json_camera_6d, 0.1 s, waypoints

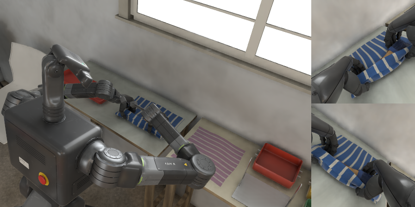R -12 115 1361, -19 69 69, 50 -54 68, 46, tips 16 17 124, 22 78 126, 4 78 125, -12 80 122, -28 82 109. L -137 55 1419, 6 82 56, -67 46 -59, 36, tips 15 -22 123, 22 -70 125, 4 -75 125, -13 -76 121, -28 -78 109. Base. Camera 1757, 7 -77 -64
{"right": {"position": [-0.012, 0.115, 1.361], "rotation": [-0.843, -0.479, 0.246, 0.503, -0.538, 0.677], "gripper": 0.046, "thumb": [0.016, 0.017, 0.124], "index": [0.022, 0.078, 0.126], "middle": [0.004, 0.078, 0.125], "ring": [-0.012, 0.080, 0.122], "little": [-0.028, 0.082, 0.109]}, "left": {"position": [-0.137, 0.055, 1.419], "rotation": [0.743, 0.338, -0.577, -0.666, 0.457, -0.590], "gripper": 0.036, "thumb": [0.015, -0.022, 0.123], "index": [0.022, -0.070, 0.125], "middle": [0.004, -0.075, 0.125], "ring": [-0.013, -0.076, 0.121], "little": [-0.028, -0.078, 0.109]}, "base": [0.000, 0.000, 0.000]}

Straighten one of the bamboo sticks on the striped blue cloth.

{"right": {"position": [-0.012, 0.115, 1.361], "rotation": [-0.845, -0.483, 0.231, 0.495, -0.540, 0.680], "gripper": 0.049, "thumb": [0.015, 0.015, 0.124], "index": [0.021, 0.079, 0.126], "middle": [0.004, 0.079, 0.125], "ring": [-0.012, 0.081, 0.122], "little": [-0.028, 0.082, 0.109]}, "left": {"position": [-0.137, 0.056, 1.419], "rotation": [0.735, 0.342, -0.586, -0.675, 0.454, -0.582], "gripper": 0.036, "thumb": [0.015, -0.021, 0.124], "index": [0.021, -0.071, 0.125], "middle": [0.004, -0.074, 0.126], "ring": [-0.013, -0.076, 0.121], "little": [-0.028, -0.078, 0.109]}, "base": [0.000, 0.000, -0.001]}
